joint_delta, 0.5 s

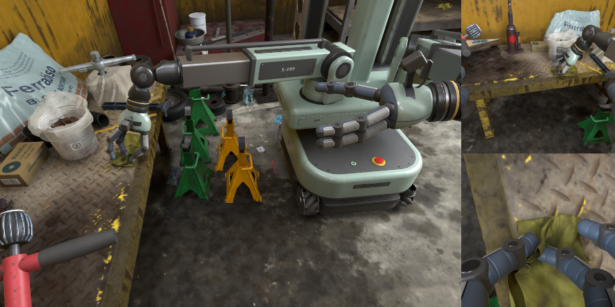R joints 75 96 180 17 -72 20, 298 -825 470, 37 -32 -87, -17 -95 28, 15, tips 0 -8 145, 12 44 146, -12 4 144. L joints -29 106 244 76 -81 19, 540 -370 760, -27 -95 -18, -96 28 0, 126, tips 0 75 145, 12 -74 147, -12 -74 147. Torso joints 106. Camera 916 -546 1024, -73 3 -68, 8 100 -4

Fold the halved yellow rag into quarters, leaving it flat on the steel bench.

R488506519461453528497t500501500i500497499m500499500
